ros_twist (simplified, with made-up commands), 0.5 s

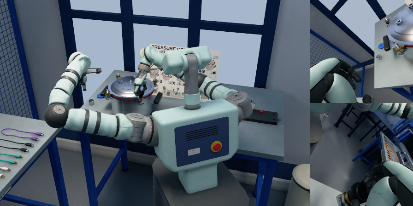R 459 105 1031, 0 -1 -100, -59 81 -1, 20, tips 13 16 90, 14 60 91, 5 37 61. L 464 378 1116, 0 0 -100, -100 0 0, 18, tips 14 -18 91, 14 -60 92, 5 -37 63. Base. Camera -1033 530 1924, 81 -27 -52, -32 -95 -1

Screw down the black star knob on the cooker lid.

right_twist: {linear: {x: 0.003, y: -0.001, z: 0.000}, angular: {x: 0.00, y: -0.02, z: -2.07}}
right_gripper: {position: 0.003}
right_thumb: {thumb_x: 0.000, thumb_y: 0.009, thumb_z: -0.002}
right_index: {index_x: 0.001, index_y: -0.007, index_z: -0.001}
right_middle: {middle_x: 0.000, middle_y: 0.000, middle_z: -0.006}
left_twist: {linear: {x: 0.000, y: -0.001, z: 0.000}, angular: {x: 0.00, y: 0.00, z: 0.00}}
left_gripper: {position: 0.018}
left_thumb: {thumb_x: 0.000, thumb_y: 0.000, thumb_z: 0.000}
left_index: {index_x: 0.000, index_y: 0.000, index_z: 0.000}
left_middle: {middle_x: 0.000, middle_y: 0.000, middle_z: 0.000}
cmd_vel: {linear: {x: 0.000, y: 0.000}, angular: {z: 0.000}}
